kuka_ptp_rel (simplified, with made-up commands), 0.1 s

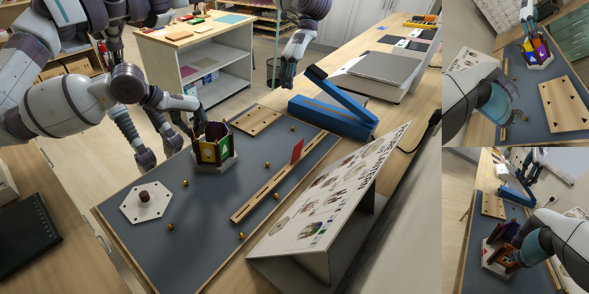R joints 82 54 -58 121 76 -58 -4, 634 -92 143, 6 10 -99, 46 88 12, 0, tips 22 49 153, 31 66 154, 6 67 154. L joints 122 61 -97 94 119 -60 -50, 737 286 203, 0 0 -100, -27 96 0, 26, tips 21 -35 153, 30 -81 154, 6 -81 155. Torso joints 433. Base. Camera 1161 -437 610, -57 49 -66, 70 71 -7

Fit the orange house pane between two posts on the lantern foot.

R: PTP_REL {A1 -0.24, A2 -0.02, A3 -0.09, A4 -0.05, A5 -0.22, A6 0.20, A7 -0.07}
